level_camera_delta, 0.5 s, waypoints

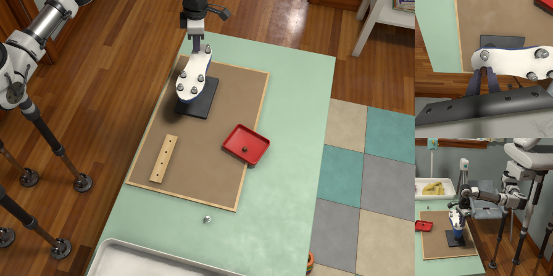R -30 870 855, 0 100 -1, 1 -1 -100, 16. Camera 1051, 0 86 51, 100 0 0

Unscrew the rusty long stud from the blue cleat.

R500500500500484500484
